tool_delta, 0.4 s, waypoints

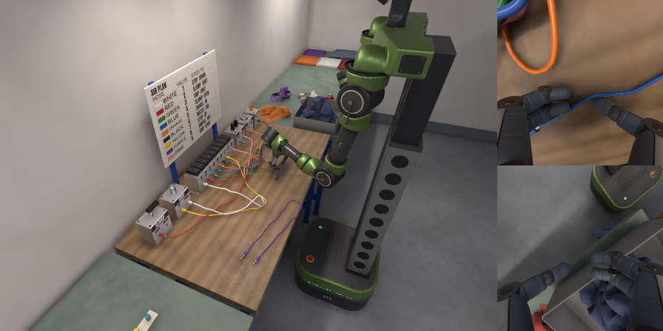R 651 866 1683, 9 98 -15, -86 0 -51, 27, tips 0 -22 129, 12 21 131, -12 21 130. L 143 966 1209, -1 100 0, 79 1 61, 29, tips 0 26 129, 12 -20 130, -12 -21 130. Base. Camera 969, -2 62 78, 100 3 0

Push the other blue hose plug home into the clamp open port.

R500500500500500500501t500500500i500500500m500500500 L467504491500500496484t500491497i500506497m500506498 B500500500
